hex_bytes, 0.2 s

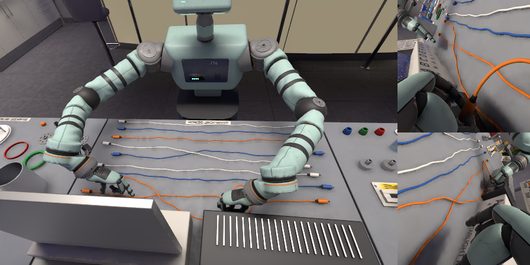R -292 577 261, -2 97 -25, 99 0 -10, 61, tips 13 -11 103, 13 89 104, 5 37 62. L 59 595 197, -5 96 -27, 99 0 -15, 4, tips 15 -26 91, 16 -48 92, 6 -38 53. Base. Camera 634, -4 75 65, 100 6 0

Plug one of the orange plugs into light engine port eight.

8008008008008008003DE8008008008008008008008008007F1801802800800800FFF8008008008068197F7800800800800800800
